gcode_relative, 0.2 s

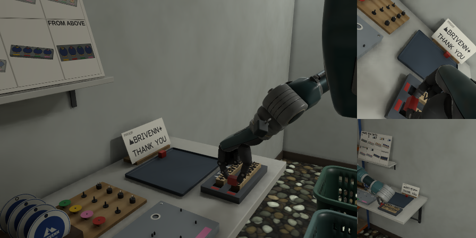R 303 -244 61, 1 -2 -100, 100 -5 1, 9, tips 15 31 124, 15 65 125, 7 45 63, -10 43 56, -22 42 51. Base. Camera 87 390 412, 49 -83 -29, -87 -50 -3

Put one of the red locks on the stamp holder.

G91 G1 X-1.8 Y-0.7 Z-10.0 A0.1 B0.4 C-1.5 S0.0
